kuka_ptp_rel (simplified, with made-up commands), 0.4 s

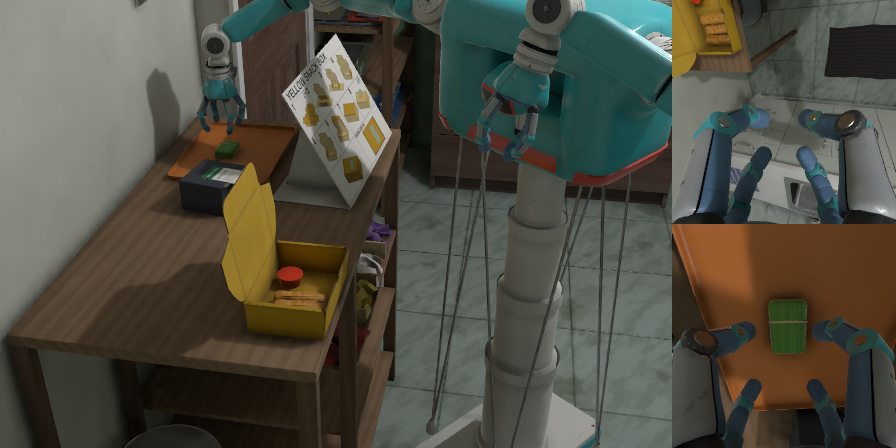R joints 32 92 -70 56 118 -60 -114, 298 -756 88, 0 -1 -100, 19 98 0, 67, tips 0 -40 123, 40 0 123, 0 40 123, -40 0 123. L joints 80 64 -42 125 -86 100 -111, 399 200 392, 33 -12 -94, -93 15 -34, 38, tips 0 26 123, 26 0 123, 0 -25 123, -26 0 123. Torso joints 567. Base. Camera 1333 959 953, -54 -67 -51, -77 64 -2

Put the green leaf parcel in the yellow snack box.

R: PTP_REL {A1 -2.94, A2 -6.03, A3 0.53, A4 -5.02, A5 -0.34, A6 3.35, A7 -3.16}
R: GRIP(90.4)
R: SET_thumb({thumb_x 0.0, thumb_y -9.9, thumb_z 0.0})
R: SET_index({index_x 9.8, index_y 0.0, index_z 0.0})
R: SET_middle({middle_x 0.0, middle_y 9.8, middle_z 0.0})
R: SET_ring({ring_x -9.3, ring_y 0.0, ring_z 0.0})
L: PTP_REL {A1 -0.04, A2 0.06, A3 0.04, A4 0.04, A5 0.03, A6 -0.02, A7 -0.01}
L: GRIP(37.9)
